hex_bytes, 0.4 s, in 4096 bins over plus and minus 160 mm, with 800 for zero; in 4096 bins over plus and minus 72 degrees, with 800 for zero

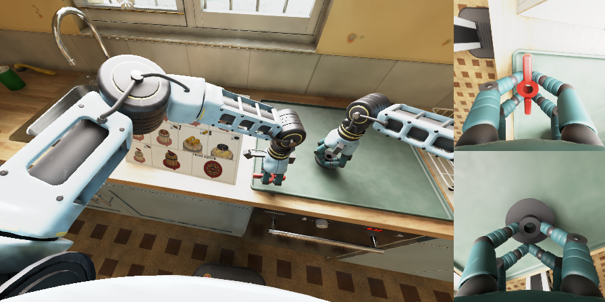R 341 517 341, 0 100 0, 78 0 -62, 26, tips 19 -20 130, 19 22 131, -19 4 125, -19 -6 125. L 135 520 281, 0 100 0, 11 0 99, 5, tips 19 8 130, 19 -13 131, -19 -13 132, -19 8 131. Base. Head 7 53. Camera 1486, 0 81 59, 100 0 0

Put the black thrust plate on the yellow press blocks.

4E187B35F8048006ABE78800800800800800800800800800800800800C405974D37F87F8618FFF800800800800800800800800800800800800800800800800800
